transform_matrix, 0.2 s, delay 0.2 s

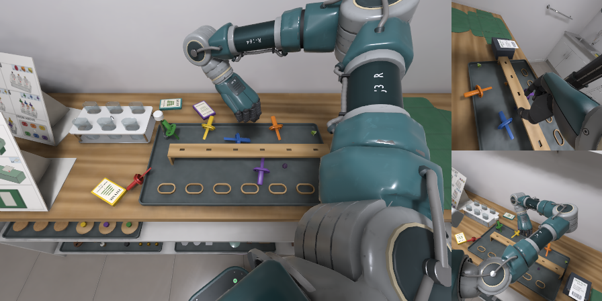R 428 -340 1059, 2 -23 -97, -98 -17 2, 18, tips 15 24 124, 15 70 126, 7 44 74, -10 40 66, -21 39 59. Base. Head -34 54. Camera 114 -46 1478, 48 -33 -82, -57 -82 0
matrix: 0.173 -0.985 0.020 0.428 -0.958 -0.173 -0.230 -0.340 0.230 0.020 -0.973 1.059; gripper: 0.018; thumb: 0.015 0.024 0.124; index: 0.015 0.070 0.126; middle: 0.007 0.044 0.074; ring: -0.010 0.040 0.066; little: -0.021 0.039 0.059
base: 0.000 0.000 0.000
head: -0.601 0.950

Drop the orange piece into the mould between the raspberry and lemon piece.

matrix: -0.117 -0.992 -0.049 0.413 -0.961 0.125 -0.247 -0.350 0.251 0.018 -0.968 1.051; index: 0.015 0.069 0.126; ring: -0.010 0.040 0.065
